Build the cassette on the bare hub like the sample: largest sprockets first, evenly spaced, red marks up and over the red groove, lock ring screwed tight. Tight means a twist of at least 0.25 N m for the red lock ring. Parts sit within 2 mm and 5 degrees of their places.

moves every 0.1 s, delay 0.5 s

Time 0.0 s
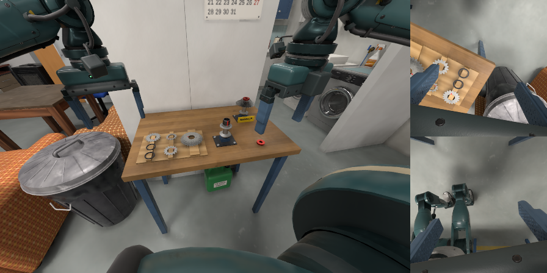C538 R544544319500600500591500542110e611508292 L443547326499600499410499457110e402515268

hold
B501499499
B503495497
B506490494
B509484491
B512479488
B514475486
B516471484
B518468482
B520466480
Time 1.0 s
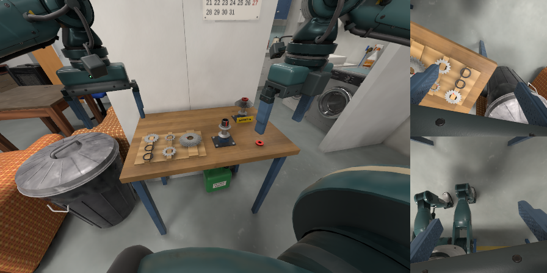C538 R545544320500600500591500542110e614508294 L445547328499600500409499458110e405515272

B521464479
B522462478
B522461478
B522462477
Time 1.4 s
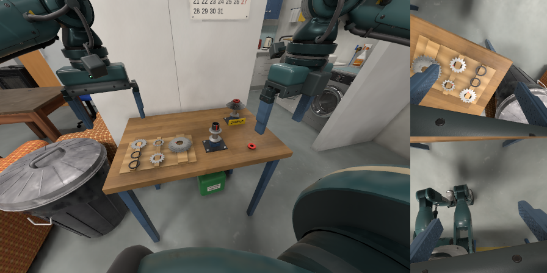C538 R545546325500600500592500540110e614509298 L445549335499600500409499459110e404517280

B521463478
B520464479
B519467481
B517470483
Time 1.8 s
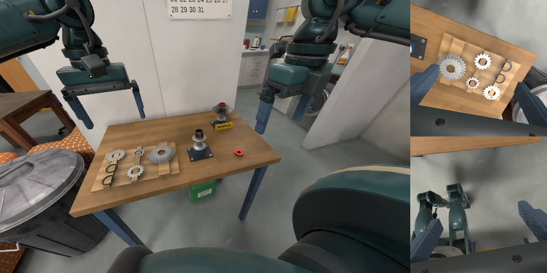C538 R547541319500600500592500540110e614504291 L446544328499600499409499459110e404512271

B515474485
B512478488
B510483490
B507488493
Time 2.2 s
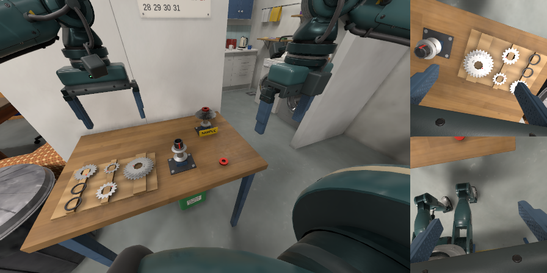C538 R547549324500600500591500541110e615512297 L446552333499600499409499459110e406520278

B504493495
hold
hold
hold
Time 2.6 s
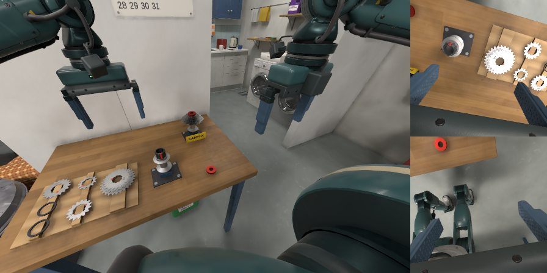C538 R548545317500600500591500542110e616508291 L447548325499600499410499457110e407516268

hold
hold
L498504500500497500500
L494508499500493500500e495498495
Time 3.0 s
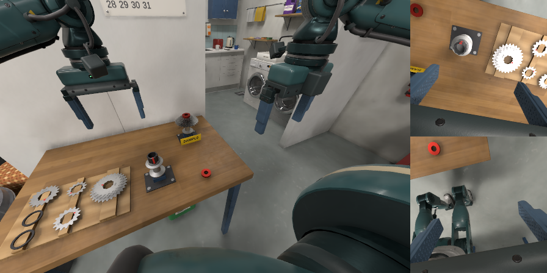C538 R545547319500600500591500542110e612510292 L444550326499600499410499457110e404518268

L489514498500489500500e490497491
L486518497500486500500e487501490
L484522496500483500500
L483524496500482500500
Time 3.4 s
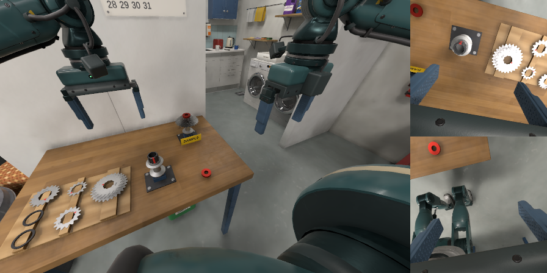C538 R545547319500600500591500542110e612510292 L444550326499600499410499457110e404518268

L483523496500482500500
L484523496500482500500
L484522497500482500500
L484522497500482500500
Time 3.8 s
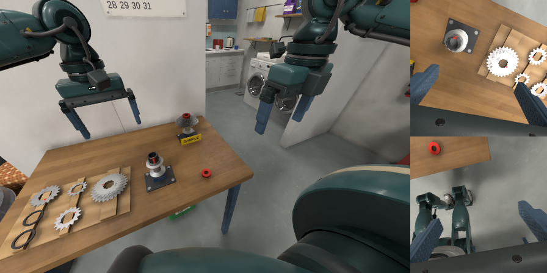C538 R545547319500600500591500542110e612510292 L440557325499600499419499442110e400518265

L484522498500482500500
L484522497500482500500
L483523497500482500500
L483523497500482500500
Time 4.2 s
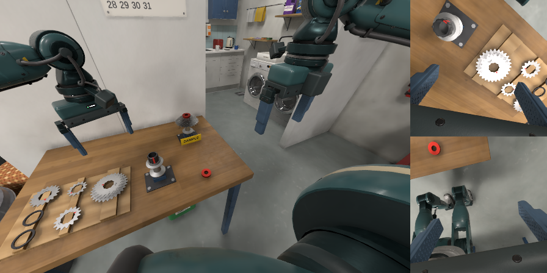C538 R545547319500600500591500542110e613510292 L433566324499600499437499422110e394522262

L484523496500483500500
L485523496500483500500
L486523497500483500500
L487522497500484500500
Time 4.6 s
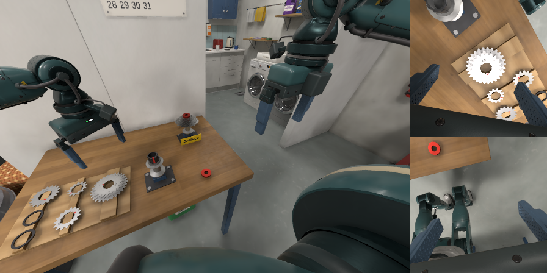C538 R545547319500600500591500542110e613510292 L425577322500600499463499407110e388528257

L489516498500487500500
L492511498500491500500
L496505500
L499502500500499500500
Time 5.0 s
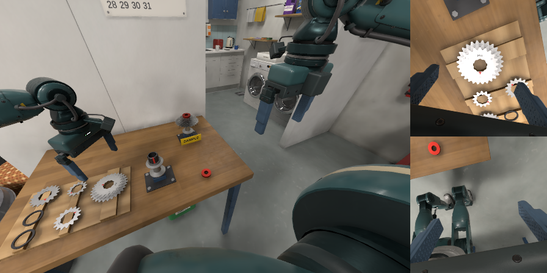C538 R545547319500600500591500542110e613510292 L419587321500600499488499401110e385532254

hold
hold
L499505499
L499511499500499501500
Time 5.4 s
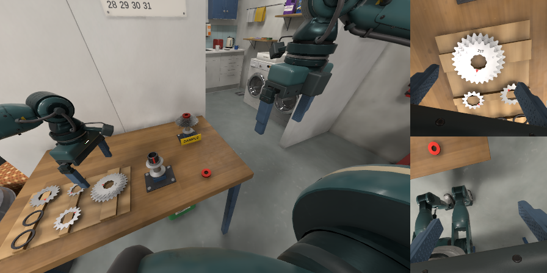C538 R545547319500600500591500542110e613510292 L415592320500600499502499400110e383535252

L499519499
L499523500500498500500
L498527499
L498526499500498500500
L500521500
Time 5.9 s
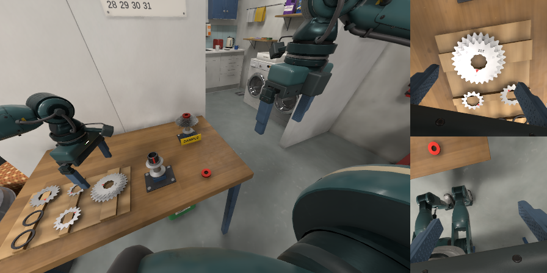C538 R545547319500600500591500542110e612510292 L415594320500600499502499400110e383536252

L500514501501499500500
L500508500
hold
hold
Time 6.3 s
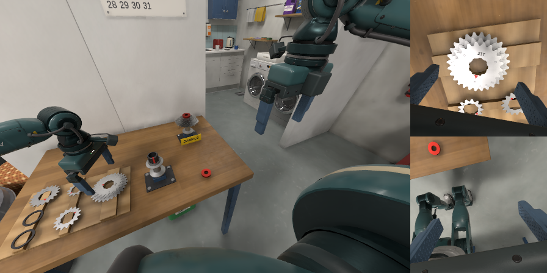C538 R545547319500600500591500542110e612510292 L414604320500600499505499400110e383541252

hold
L500502500
L500505500
L500510500
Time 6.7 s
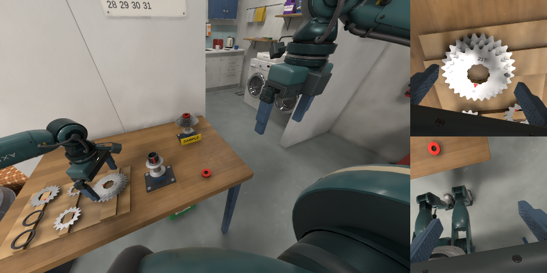C538 R545547319500600500591500542110e612510292 L414609320500600499506499400110e383543253

L501511501
L501510500
L500507500
hold
hold
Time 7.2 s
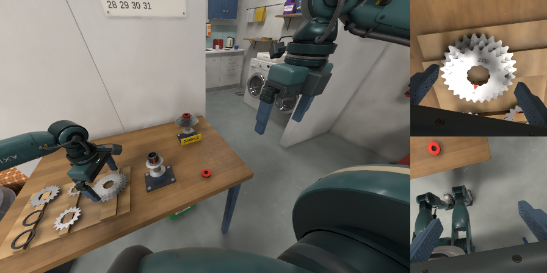C538 R545547319500600500591500542110e612510292 L414611320500600500506500400110e383544253

hold
L500500500500500500460
L500500500500500500460
L500500500500500500460
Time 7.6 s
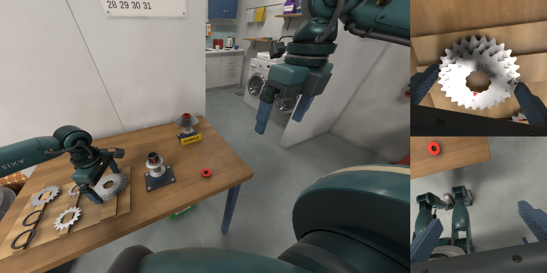C538 R545547319500600500591500542110e612510292 L414614320500600499506499400110e383545253

L500500500500500500490
L500500500500500500490
L500500500500500500490
hold
hold
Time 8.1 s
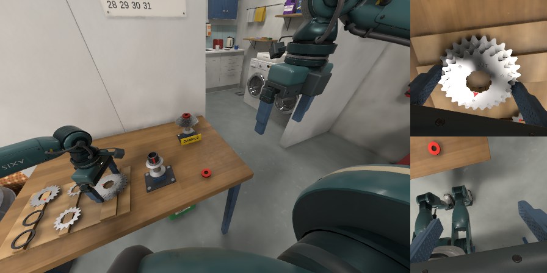C538 R545547319500600500591500542110e613510292 L414614320500600499506499400101e383545253

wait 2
L500495500
L500490500
L499482500
L500477500
L501475500500498500500
L502477500500496500500
L502479500500493500500
L502480501500489500500
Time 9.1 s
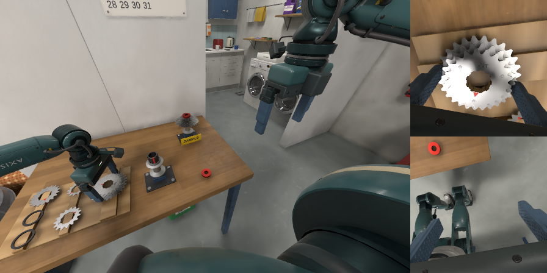C538 R545547319500600500591500542110e613510292 L414612320500600499506499400101e383543252

L502481502500486500500
L503483502500485500500
L504484501500484500500
L504485501500482500500
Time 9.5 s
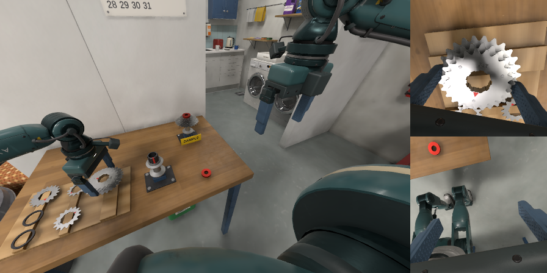C538 R545547319500600500591500542110e613510292 L415603320500600499509499400101e383540252

L504486501500482500500
L504487501500482500500
L505489501500483500500
L505491501500484500500
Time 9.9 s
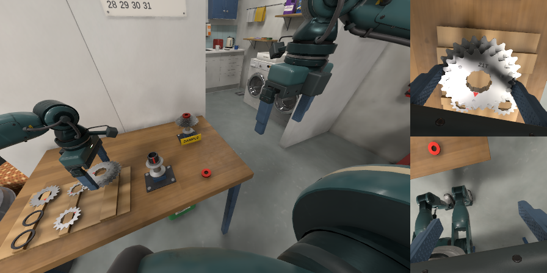C538 R545547319500600500591500542110e613510292 L416595320500600499530499405101e384536253

L506491502500485500500
L506491502500486500500
L508491502500487500500
L508491503500486500500
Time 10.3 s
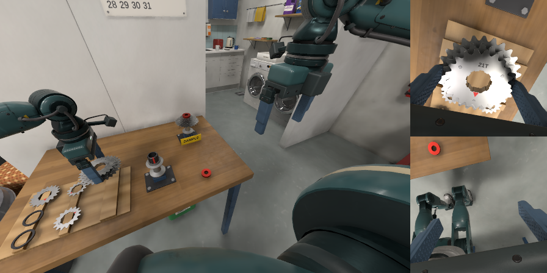C538 R545547319500600500591500542110e613510292 L417590321500600499551499414101e384534254

L510492503500486500500
L511493503500486500500e506492505
L511493503500486500500
L512493504500486500500
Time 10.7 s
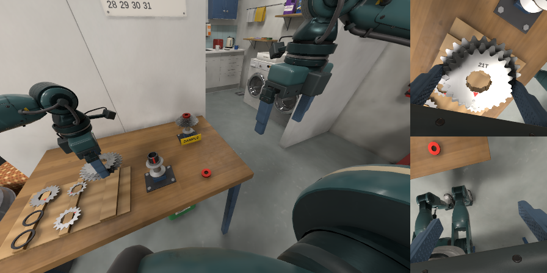C538 R545547319500600500591500542110e613510292 L420586322500600499571499430101e386532255

L513495504500486500500
L513496503500487500500
L513496503500487500500
L513497504500488500500
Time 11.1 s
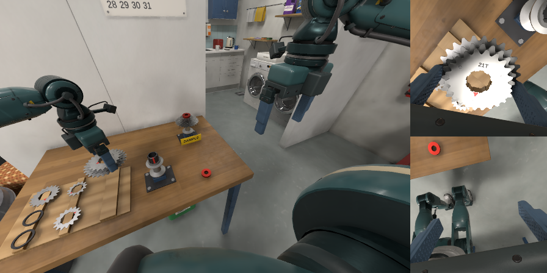C538 R545547319500600500591500542110e612510292 L424583323501600499584499446101e388529258

L510498503500490500500
L507499502500493500500
hold
hold
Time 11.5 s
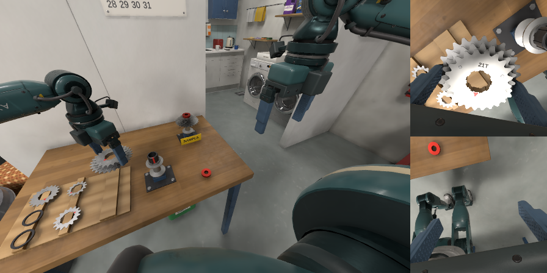C538 R545546319500600500591500542110e612510292 L430581325501600499593499464101e391528261

hold
L503499500500497500500
L507499501500494500500
L512499502500490500500
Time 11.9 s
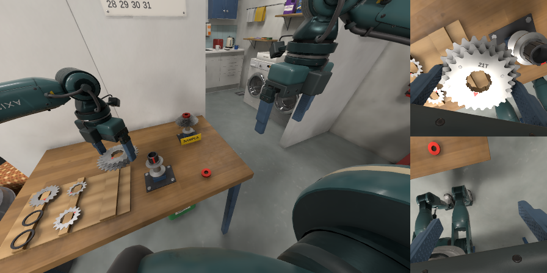C538 R545546319500600500591500542110e612510292 L433581326501600499597499476101e393527263

L514499504501487500500
L517500505501485500500
L518500505500484500500
L518500505500484500500
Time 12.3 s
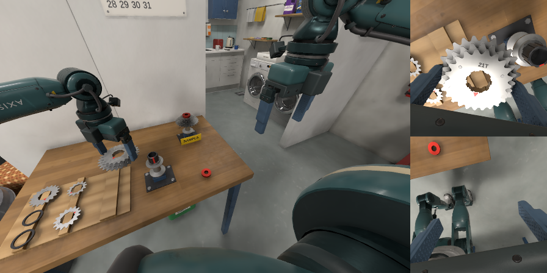C538 R545546319500600500591500542110e612510292 L434581326501600499598499478101e393527263

L518500505500484500500
L519500505500484500500
L520501505500484500500
L520503505500484500500
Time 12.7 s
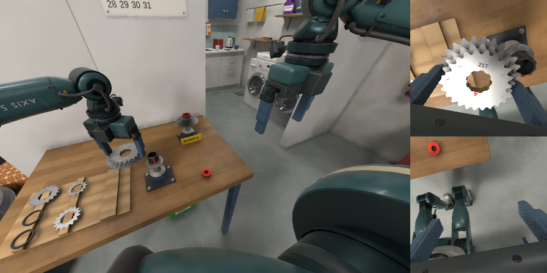C538 R545546319500600500591500542110e612510292 L440581328501600500600499496101e397527266

L519504505500485500500
L515504504500489500500
L510502503500493500500
L505501501500496500500
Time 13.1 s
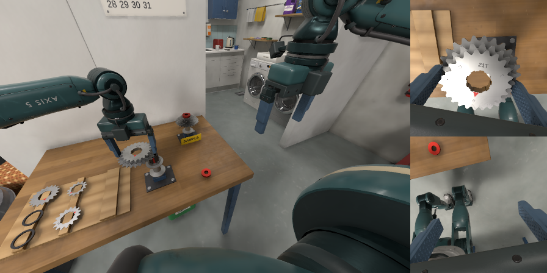C538 R545546319500600500591500542110e612510292 L448582330501600500597499522101e403526271

hold
L500499500
hold
hold
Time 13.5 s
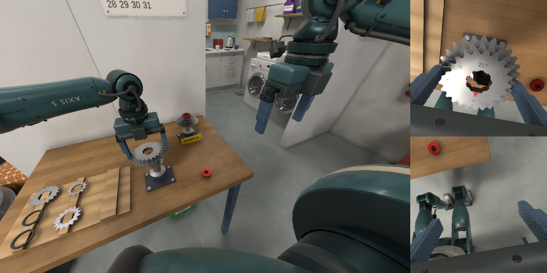C538 R545547319500600500591500542110e612510292 L455584332501600500591500540101e408527274

L500500500
L500501500
L500502500
L501502501
hold
L500500500
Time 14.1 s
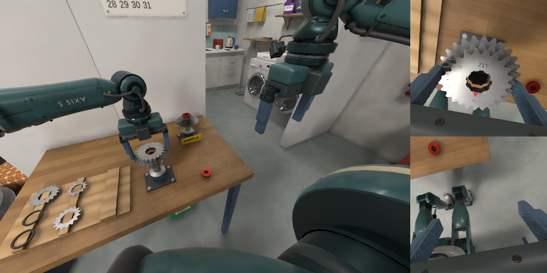C538 R545546319500600500591500542110e612510292 L456584332501600500590499543101e408527274

hold
hold
hold
hold
